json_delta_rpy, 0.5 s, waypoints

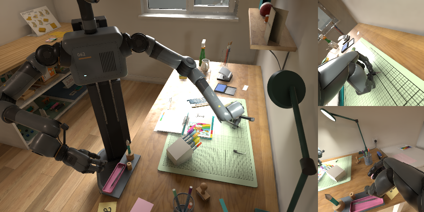R 541 -75 190, -28 65 -71, 91 41 1, 30, tips 16 23 123, 26 70 125, 6 70 124, -13 40 67. L 389 691 8, -1 -1 -100, 74 -67 0, 0, tips 17 -35 107, 25 -54 109, 6 -44 68, -13 -40 60. Base. Camera 1155 15 863, -78 22 -59, 30 95 -5

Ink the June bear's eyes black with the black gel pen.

{"right": {"position": {"x": -0.1, "y": -0.2, "z": 0.0}, "thumb": {"thumb_x": 0.0, "thumb_y": 0.1, "thumb_z": 0.0}, "index": {"index_x": 0.1, "index_y": 0.6, "index_z": -0.3}, "ring": {"ring_x": -0.2, "ring_y": 0.0, "ring_z": 0.1}}, "left": {"position": {"x": 0.4, "y": 0.9, "z": 16.8}, "thumb": {"thumb_x": 1.5, "thumb_y": -6.6, "thumb_z": -2.5}, "index": {"index_x": -1.0, "index_y": 8.1, "index_z": -3.9}, "middle": {"middle_x": 0.0, "middle_y": 0.0, "middle_z": -3.7}, "ring": {"ring_x": 0.0, "ring_y": -1.0, "ring_z": -2.3}}}
